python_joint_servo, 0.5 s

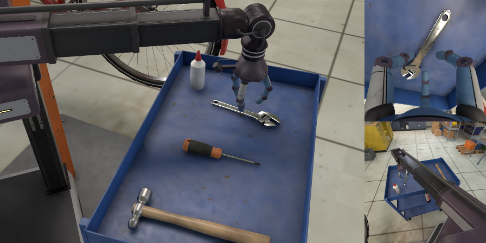R joints -78 171 171 -1 -89 -54, 237 767 851, 0 0 -100, -67 74 0, 53, tips 0 -35 147, 30 17 147, -30 17 146. Torso joints 616. Camera 1003 281 1591, -68 26 -68, 35 94 1
arm.servo_j([-1.367, 0.171, 0.171, -0.025, -1.561, -0.939])
arm.gripper.move(0.053)
arm.move_thumb(0.000, -0.035, 0.147)
arm.move_index(0.030, 0.017, 0.147)
arm.move_middle(-0.030, 0.017, 0.146)
torso.move(0.616)

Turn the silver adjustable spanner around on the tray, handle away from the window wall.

arm.servo_j([-1.366, 0.171, 0.171, -0.025, -1.561, -0.933])
arm.move_middle(-0.030, 0.018, 0.146)
torso.move(0.604)
